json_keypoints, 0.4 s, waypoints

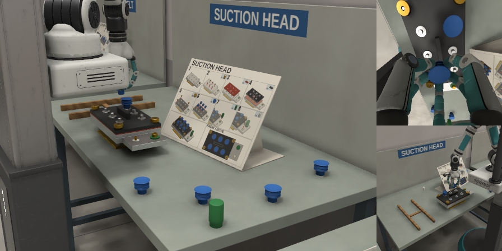R 290 244 193, 1 -1 -100, 38 -92 1, 34, tips 0 -25 146, 25 -8 146, 14 20 146, -15 20 147, -24 -8 146. Base. Camera -300 -1115 526, 51 80 -31, 84 -54 0
{"arm": {"points": [289.1, 245.0, 313.0, 280.2, 268.8, 192.7, 300.7, 219.1, 193.4], "thumb": [0.0, -25.3, 145.9], "index": [25.3, -8.4, 146.2], "middle": [14.5, 19.6, 146.1], "ring": [-14.9, 20.0, 146.5], "little": [-24.2, -8.3, 146.1]}, "base": [0.0, 0.0, 0.000]}

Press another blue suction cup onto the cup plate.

{"arm": {"points": [258.7, 314.4, 293.8, 252.1, 332.6, 173.8, 267.3, 296.7, 173.9], "thumb": [0.0, -22.2, 145.1], "index": [19.3, -6.4, 143.7], "middle": [12.4, 15.8, 144.3], "ring": [-10.8, 16.0, 144.4], "little": [-19.1, -6.3, 144.1]}, "base": [-0.2, 0.2, 0.000]}
